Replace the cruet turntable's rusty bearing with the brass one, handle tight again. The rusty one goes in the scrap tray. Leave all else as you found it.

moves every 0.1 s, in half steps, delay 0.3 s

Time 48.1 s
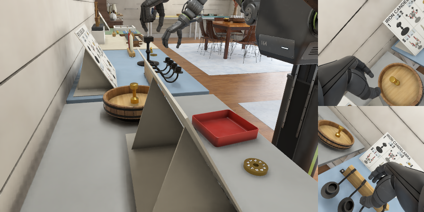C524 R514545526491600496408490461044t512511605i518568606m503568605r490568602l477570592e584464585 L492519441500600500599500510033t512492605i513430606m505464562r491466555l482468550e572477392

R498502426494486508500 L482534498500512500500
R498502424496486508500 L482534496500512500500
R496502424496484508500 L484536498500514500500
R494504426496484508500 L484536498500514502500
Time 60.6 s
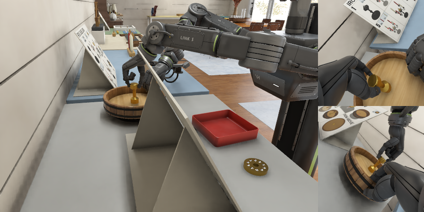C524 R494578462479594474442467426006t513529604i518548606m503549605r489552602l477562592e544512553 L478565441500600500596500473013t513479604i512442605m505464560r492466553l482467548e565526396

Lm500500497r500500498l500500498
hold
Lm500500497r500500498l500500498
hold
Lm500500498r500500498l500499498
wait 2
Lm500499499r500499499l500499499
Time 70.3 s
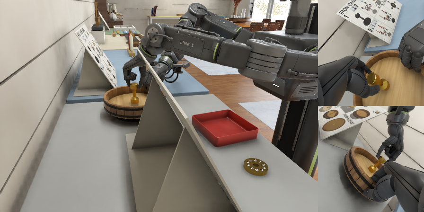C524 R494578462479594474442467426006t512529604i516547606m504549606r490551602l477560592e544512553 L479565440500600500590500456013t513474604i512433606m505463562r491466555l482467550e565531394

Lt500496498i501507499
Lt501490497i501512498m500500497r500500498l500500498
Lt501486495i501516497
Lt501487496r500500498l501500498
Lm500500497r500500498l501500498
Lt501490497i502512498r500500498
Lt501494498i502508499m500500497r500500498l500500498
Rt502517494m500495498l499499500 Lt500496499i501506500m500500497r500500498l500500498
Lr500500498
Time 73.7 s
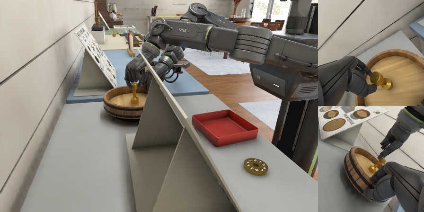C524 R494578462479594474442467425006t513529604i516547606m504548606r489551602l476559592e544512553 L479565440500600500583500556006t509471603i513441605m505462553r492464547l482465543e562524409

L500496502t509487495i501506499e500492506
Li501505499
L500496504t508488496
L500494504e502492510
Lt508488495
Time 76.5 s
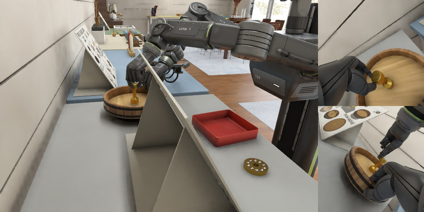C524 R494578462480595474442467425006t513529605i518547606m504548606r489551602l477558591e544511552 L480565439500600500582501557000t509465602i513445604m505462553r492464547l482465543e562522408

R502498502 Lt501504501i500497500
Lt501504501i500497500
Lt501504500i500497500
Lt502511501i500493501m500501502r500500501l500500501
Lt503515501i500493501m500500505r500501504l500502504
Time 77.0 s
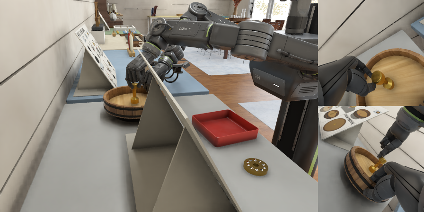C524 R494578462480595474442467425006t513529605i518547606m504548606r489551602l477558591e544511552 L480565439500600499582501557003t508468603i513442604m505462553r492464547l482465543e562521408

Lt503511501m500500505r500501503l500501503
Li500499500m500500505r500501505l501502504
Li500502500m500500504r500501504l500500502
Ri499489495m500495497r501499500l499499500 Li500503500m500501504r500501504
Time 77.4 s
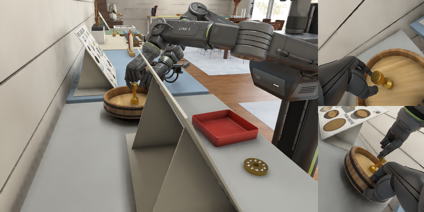C524 R494578462480595474442467425006t513529605i518547606m504548606r489551602l477558591e544511552 L480565439500600500582500557019t511481604i513435605m505463556r492465550l482466545e562522408

Lr500500502l500500501
Lm500500501r500500501l501501502
hold
hold
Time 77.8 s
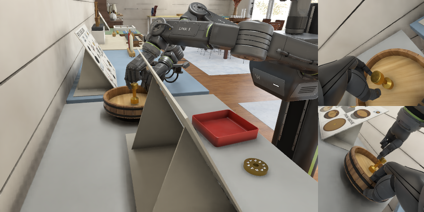C524 R494578462480595474442467425006t513529605i518547606m504548605r490551602l477558592e544511552 L480565439500600500582500557021t512484604i513437605m505464562r492466555l482466548e562522408

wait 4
L504498500500508500500
L504498502500532500500
L504500502500556500500
L502500502500572500500
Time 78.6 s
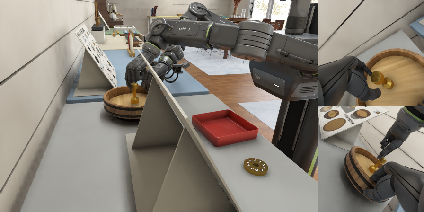C524 R494578462480594474442467425006t513529605i518547606m504549605r490551602l477559592e544511552 L480565440500600499584500555021t512484604i513437605m505463562r492466555l482467550e562522408

L502498502500578500500
L504496504502580502500
L504498504502582502500
L504498504502582502500
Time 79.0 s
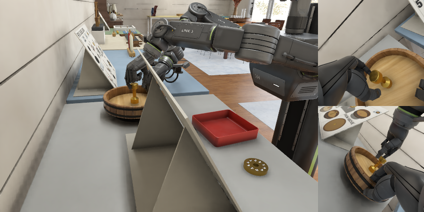C524 R494578462480594474442467425006t513529605i518547606m504549605r490551602l477559592e544511552 L480565440500600499597500524022t512484604i512436606m505463562r492466555l482467550e564523400

L504498502500582502500i501505499
L502498500500574500500i501507499
L504498500500552500500i502509499
hold
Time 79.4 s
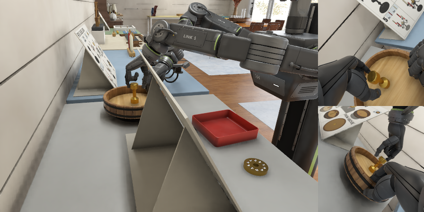C524 R494578462480595474442467425006t513529605i518547606m504548605r490551602l477559592e544511552 L480565440499600499598500478024t512484604i512432605m505463562r492466555l482467550e565528394

L506498502502510500500i502510499
L504498504i502511499
Li502512499
L506498504i502513499
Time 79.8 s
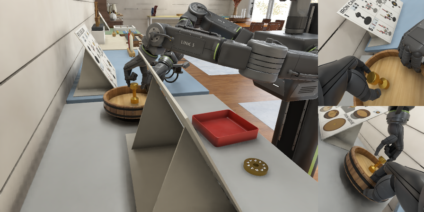C524 R494578462480595474442467425006t513529605i518547606m504548605r490551602l477559592e544511552 L480565440499600500590501457023t512484604i512432605m505463562r492466555l482467550e565531393

hold
Li502513499
hold
Li502514498
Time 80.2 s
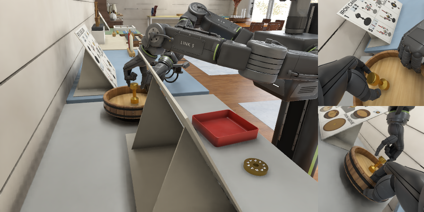C524 R494578462480595474442467425006t513529605i518547606m504548605r490551602l477559592e544511552 L480565441499600500590501457023t512484604i512434605m505463562r492466555l482467550e565531393

hold
Li502511499
Lt501496500i501504499
L504498500i500502499
Lt500496500i500502499
Lt500497500i500501500
Lt500497500i501500500
Ri499489496r500498499l500498500 Lt500497500
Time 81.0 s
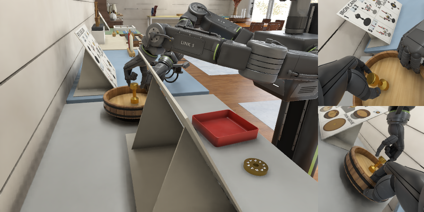C524 R494578462480594474442467425006t513529605i518547606m504549605r490551602l477559592e544511552 L480565441499600500590501457019t513480604i512433605m505463562r492466555l482467550e565531393

Lt500497500
Lt500497500
Lt500497500
hold
Lt500498500
Lt500497500
hold
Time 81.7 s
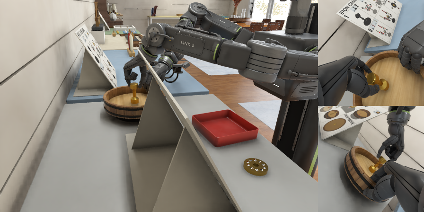C524 R494578462480595474442467425006t513529605i517547606m504549605r490551602l477559592e544511552 L480565441499600500590501457012t513473604i513432605m505463562r492466555l482467550e565531394

Lt500497500
Lt500500499i500503500
Lt500495498i500508500m500500499r500500499l500500499
Lm500500497r500500497l500500498
hold
Lm500500497l500500498
Lt500495499m500500497r500500498l501500498
Lr500500498
Lt501494498i501508499m500500497r500500498l500500498
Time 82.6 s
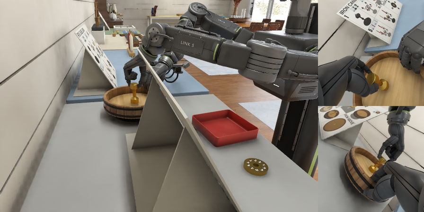C524 R494578462480594474442467425006t513529604i517547606m504549605r490551602l477559592e544511552 L480565441499600500590501457011t513472604i513434605m505463559r492466553l482467547e565531394

Lt501493498r500500498
Li501509499m500500498r500500498
Lt500493498m500499498r500499498l500499499
hold
Lt500492498i500510499l500499499
Lm500500499r500499499l500499499
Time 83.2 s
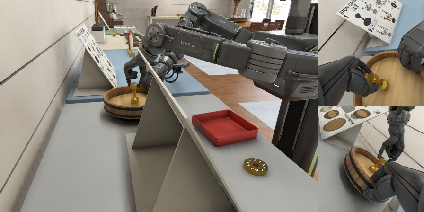C524 R494578462480594474442467425006t513529604i517547606m504549605r490551602l477559592e544511552 L480565441499600500590501457011t513472604i512434605m505462553r492465548l482466544e565531394

Li501510499
Ll500499499
Lt500491497i501511498r499499499
Lt501491497
hold
Lt501490497i501512499
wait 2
L502500498500492500500i501513498
L502500498500470500500t501489497
L502500498500446500500t501489496
L502498500500428500500t501487495i501514497
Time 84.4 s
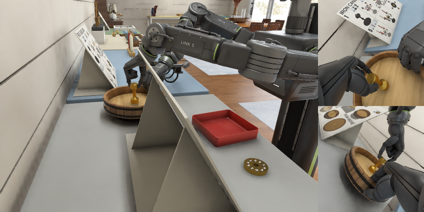C524 R494578462480594474442467425006t513529604i517547606m504549605r490551602l477559592e544511552 L480565441499600500591501458010t513471604i513434606m505462553r491464547l482465543e565531394

L502498498500420500500t502487495
L502496500498418500500i501515497
L502496498498416502500t505487496
L502496500498416502500
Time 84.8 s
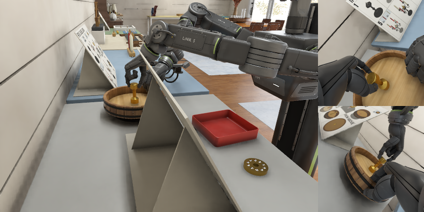C524 R494578462480594474442467425006t513529604i517547606m504549605r490551602l477559592e544511552 L480565441500600500600500490010t510471604i514434605m505462553r491464547l482465543e565528395

L502498500500418502500
L502498502500426500500t506487495i500512498
Rr500499500l499498500 L502496502500448500500
Lt507486495i500508499
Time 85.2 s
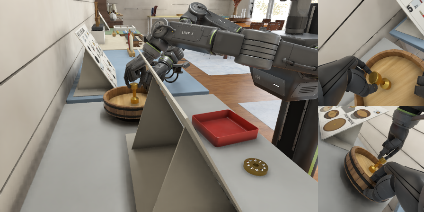C524 R494578462480595474442467425006t513529604i517547606m504549605r490551602l477559592e544511552 L479565440500600500593500537008t510471604i513438605m505462553r491464547l482465543e563525403

hold
Lt508487496i501506499
Lt508486495
L502498500500500500500
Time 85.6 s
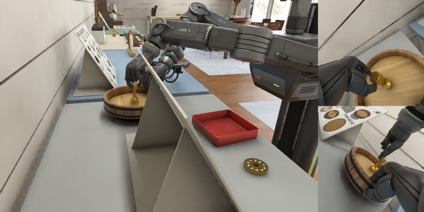C524 R494578462480595474442467425006t513529604i517547606m504549605r490551602l476559592e544511552 L480565440500600500582500557006t510470603i512441605m505462553r491464547l482465543e562523409

hold
Lt509486495
Le500494506
hold
L498496504t507487495
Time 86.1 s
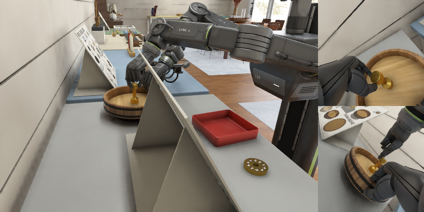C524 R494578462480595474442467425006t513529604i517547606m504549605r490551602l476559592e544511552 L480565440500600500582500557005t511470603i513441605m505462553r491464547l482465543e562523409

L498494504e500492510
hold
hold
R502500502500500500500 L502500502500500500500t508488495i500504499
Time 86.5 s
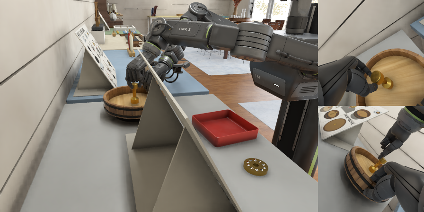C524 R494578462480595474442467425006t513529604i517547606m504549605r490551602l476559592e544511552 L480565440500600499582500557005t511470603i513442605m505462553r491464547l482465543e562522409

L500500502
Lt508486495
hold
Lt507487496
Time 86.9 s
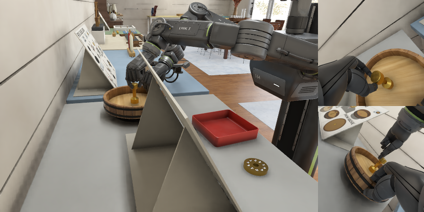C524 R494578462480595475442468425006t513529604i517547606m504549605r490551602l476559592e544511552 L480565440500600499582501558005t512470603i512442604m505462553r491464547l482465543e562521409

Lt507488496
hold
Lt508487495
hold
L498498504t502489496i502507499
L500498504
L502498502502502500500
Lt503485496i501510498
hold
Lt504486496
Lt504486495i502511497
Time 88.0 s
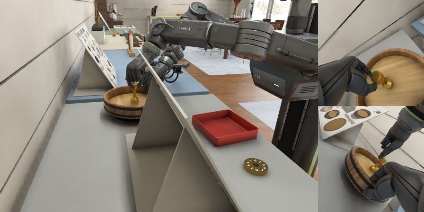C524 R494578462480595475442468425006t513529604i517547606m504549605r490551602l476559592e544511552 L480565439500600499582500558004t511469603i513443605m505462553r491464547l482465543e562521409

L502500504t505486495
L502500504500502500500i502511497
hold
L502498506
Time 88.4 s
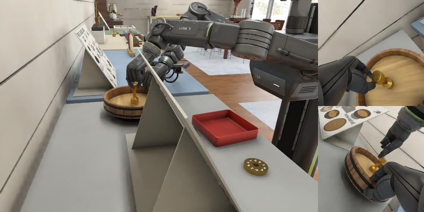C524 R494578462480595475442468425006t513529604i517547606m504549605r490551602l476558592e544511552 L480565439500600500582500558000t508463602i513445604m505462553r491464547l482465543e562521409

hold
L502498502500500500500t504494498
Lt504498499i501507498m500500501r500500501l500500501
Lt503510503i500499500m500500503r500500503l501501503
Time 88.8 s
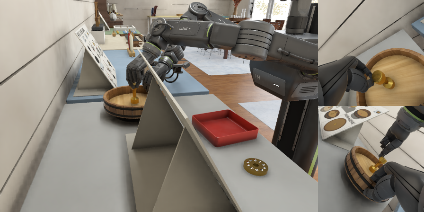C524 R494578462480595475442468425006t513529604i517547606m504549605r490551602l476558592e544511552 L480565439500600499582501558000t510457601i513447604m505462553r491464547l482465543e562521408

Lt503523504i500491501m500501507r500502506l501502505
Lt502525503i499489501m500501508r500502506l501502505
Lt503523501
Lt501511500m500500503r500501502l500501502
Lt500503500r500500502
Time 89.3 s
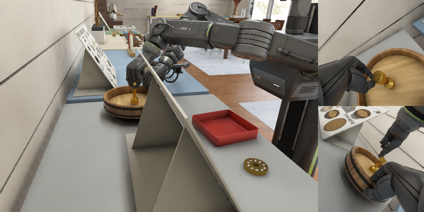C524 R494578462480595475442468425006t513529604i517547606m504549605r490551602l476558592e544511552 L480565439500600499581501558011t512476604i513441605m505464559r491466553l482467548e562521409

R502496500 Ll500500501
Lt500498500
hold
hold
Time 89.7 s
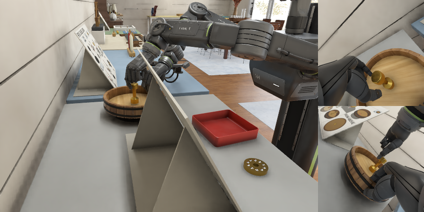C524 R494578462480595475442468425006t513529604i517547606m504549605r490551602l476558592e544511552 L480565439500600499582501558022t513485604i512437605m505464562r491466556l482468550e562521409

Rt501516494m500496498r499498499l500497500
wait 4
L504498500500506500500
L504500502500528500500
L504500504500552500500
L504498504500570500500
L504498504500580500500
